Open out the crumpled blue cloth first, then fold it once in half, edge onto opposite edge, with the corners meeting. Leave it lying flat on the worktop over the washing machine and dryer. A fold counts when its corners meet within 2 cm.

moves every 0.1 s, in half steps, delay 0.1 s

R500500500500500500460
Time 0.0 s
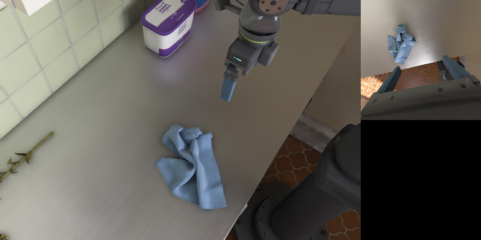C559 R541642359500600500557500582110

R496506499500492500460
R492514501500478500460
R486526501500460500460
R481534503500446500460
R477540502500438500468
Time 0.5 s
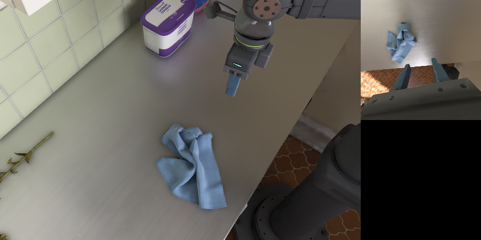C559 R538646360500600500534500594035

R475542504500434500500
R477540504500434500500
R477542502500434500500
R475542502500434500500
R475542502500436500500
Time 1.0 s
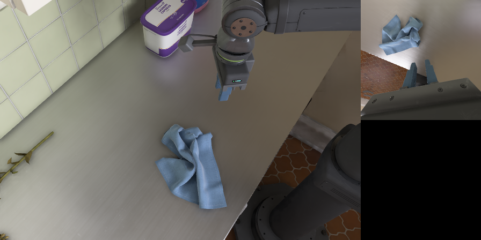C559 R532658360500600500474500596024

R477540504500436502500
R477542504500432502500
R477540502500434500500
R475542502500434500500
R475540502500434500500
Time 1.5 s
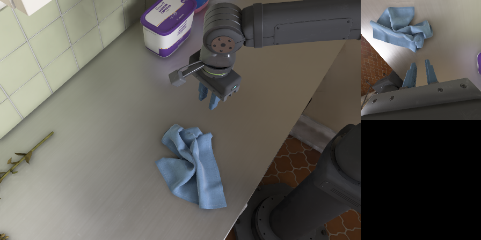C559 R526669361500600500424500565024

R475542504500434500500
R475542504500434500500
R477540504500436502500
R479534502500444502500
R486528501500456500500
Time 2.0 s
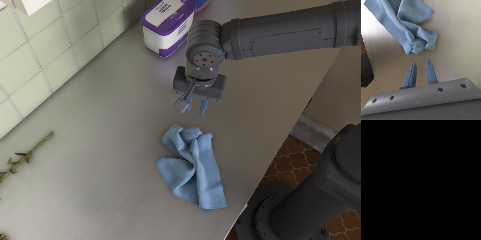C559 R519679362500600500401500512024

R490518500502472500500
hold
R500500500500498500500
hold
hold
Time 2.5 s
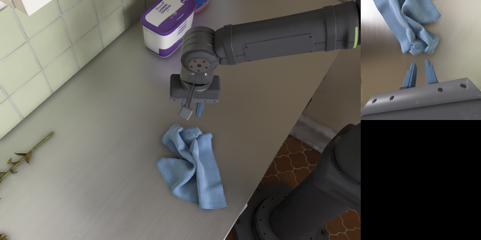C559 R518681362500600500400500499024

R502502500500502500476
R513512498500518500500
R523526496500538502500
R531538495500552502500
R537544497500560500500
R535542496500560500500
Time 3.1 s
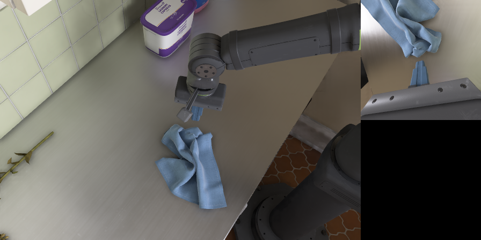C559 R523688361500600500404500529000

R531540495500554500500
R521542498500532500500
R511542498500512500500
R502534498
R500524500
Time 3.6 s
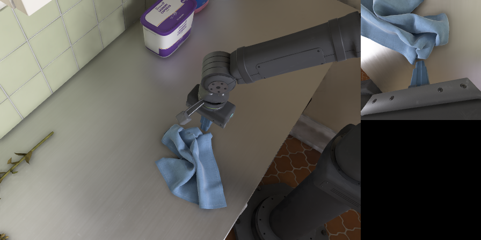C559 R529699361500600500418500557000

R500518500
R500516500
R500510500
hold
hold
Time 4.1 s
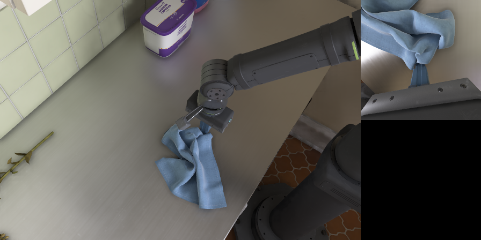C559 R529703361500600500418500557000

R500500500
hold
R500502500
R500504500
R500506500
R500504500
R500504500
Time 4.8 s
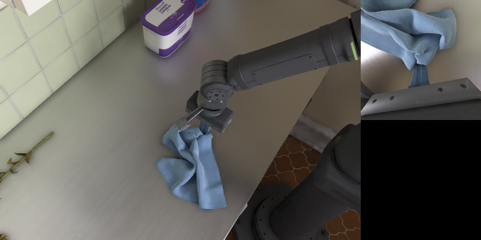C559 R529703361500600500418500557000

R500504500
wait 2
R500504510
R502504523
R501504531500502500500
R502504535
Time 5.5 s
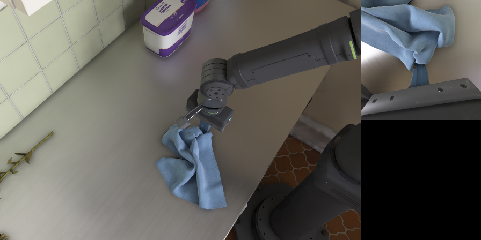C559 R529704363500600500418500557000

R504504547500506500500
R505504562500510498500
R505504572500510498500
R507504574500510500500
R511504573502510500500
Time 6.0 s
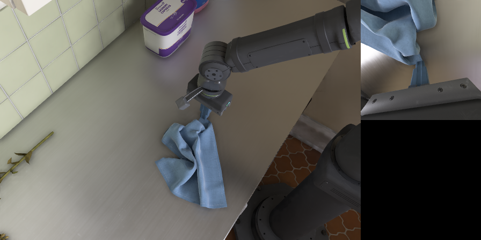C559 R530704378500600499422500562000

R515504574502512498500
R520504571502512498500
R524504571500514500500
R526504570500514500500
R528504572502514500500
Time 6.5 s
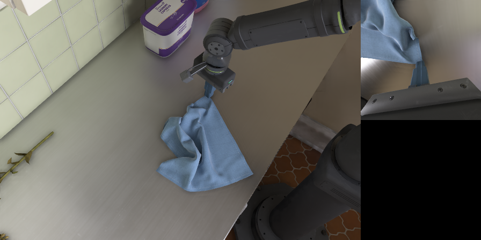C559 R534704396500600499429500571000

R528504570502514498500
R528504568500514498500
R524504559500512498500
R520504548502510500500
R511504528
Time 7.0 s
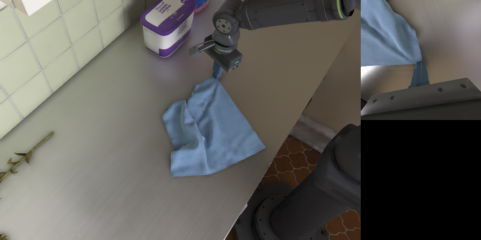C559 R541704413500600499438501578000

R506504513
hold
hold
hold
R500482500500500498524
R498460498
